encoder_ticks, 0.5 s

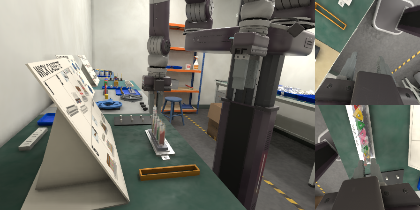R joints -21 65 6 114 0 -5 -48, 358 -75 100, 0 0 -100, 93 -37 0, 18. L joints 1 0 57 119 -1 4 -85, 267 192 232, 0 0 -100, -100 -8 0, 50. Torso joints 886. Base. Camera 746 456 284, -58 -78 -24, -81 59 6
1809,2783,2120,3343,2053,1992,1503,18,2056,2052,2699,3400,2035,2088,1083,50,886,0,0,2048

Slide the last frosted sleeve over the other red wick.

1810,2804,2124,3325,2051,1983,1506,15,2056,2052,2699,3399,2036,2089,1083,50,886,0,0,2048
